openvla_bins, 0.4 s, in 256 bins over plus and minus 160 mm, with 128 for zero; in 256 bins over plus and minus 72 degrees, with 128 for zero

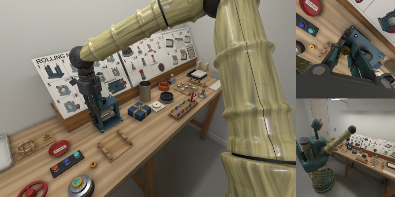R -246 37 649, 0 81 58, 43 -52 74, 25. Base. Head -26 35. Camera 568, 0 -81 -58

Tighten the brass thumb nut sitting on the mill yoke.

128 128 128 128 187 170 41 128 128 128 128 128
